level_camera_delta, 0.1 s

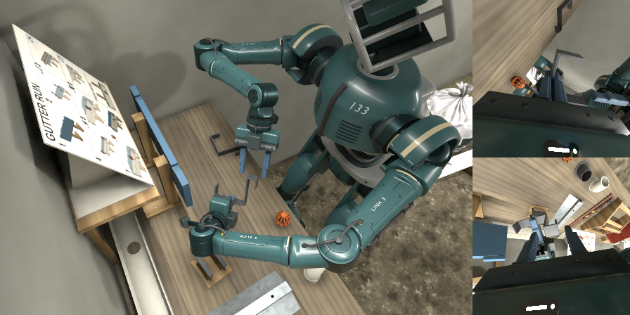R 50 757 513, -9 85 -52, 95 -8 -31, 52. L -11 851 473, 30 52 80, 10 -85 52, 4. Base. Camera 1043, 0 80 59, 100 0 0

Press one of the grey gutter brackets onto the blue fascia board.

R499516491500500500500 L500500500500500500496
